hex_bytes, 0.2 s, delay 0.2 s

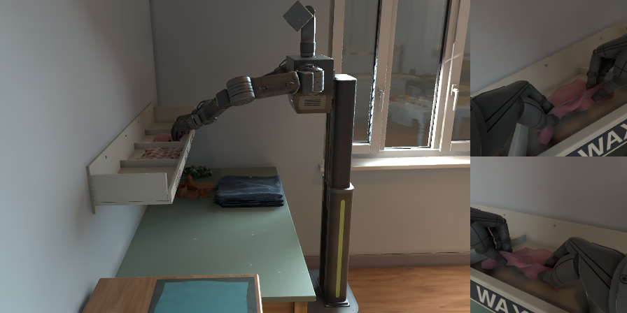R -278 495 1916, -29 75 -59, -93 -37 -1, 0, tips 15 28 106, 17 41 105, 5 40 106, -11 39 103, -23 75 92. L -278 494 1828, -36 87 34, 93 38 1, 0, tips 14 -28 106, 19 -41 105, 2 -40 106, -10 -39 103, -23 -40 92. Base. Camera 867, -1 31 95, 100 2 0

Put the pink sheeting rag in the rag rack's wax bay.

7F07F57E0800800800ABD7F870482D8058DB80F7FA8BC8117FF8BF8018127927FB7FF8197DD7F38057F9AF47EF90C8287FF7108127FB75080A80177E7FA80774B800800800800
